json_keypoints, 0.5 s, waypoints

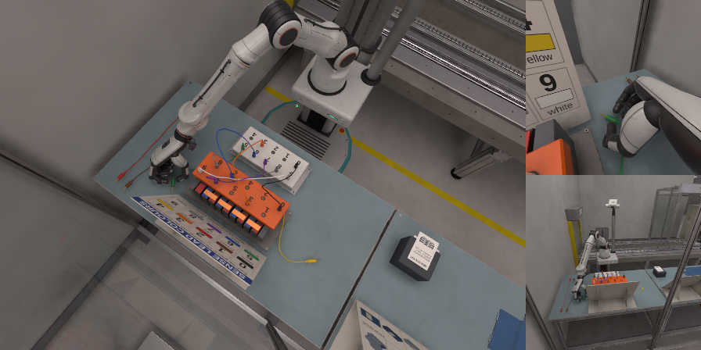R 785 -288 6, 39 37 -84, 68 -73 -1, 13, tips 24 43 155, 25 91 157, 9 62 106, -14 57 94, -30 56 85. Base. Camera 943 160 1113, -32 -14 -94, -53 85 5
{"arm": {"points": [738.3, -333.0, 107.4, 773.7, -276.5, 6.3, 796.0, -300.3, 6.0], "thumb": [24.4, 42.5, 154.7], "index": [24.9, 90.9, 156.6], "middle": [8.9, 61.8, 105.6], "ring": [-13.9, 57.1, 93.7], "little": [-30.2, 55.6, 84.9]}, "base": [0.0, 0.0, 0.000]}

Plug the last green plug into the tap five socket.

{"arm": {"points": [738.2, -333.3, 97.7, 773.5, -276.6, -3.3, 795.8, -300.0, -3.4], "thumb": [24.4, 42.6, 154.7], "index": [24.9, 90.6, 156.6], "middle": [8.6, 62.3, 105.7], "ring": [-13.9, 57.2, 93.2], "little": [-29.3, 55.7, 84.7]}}
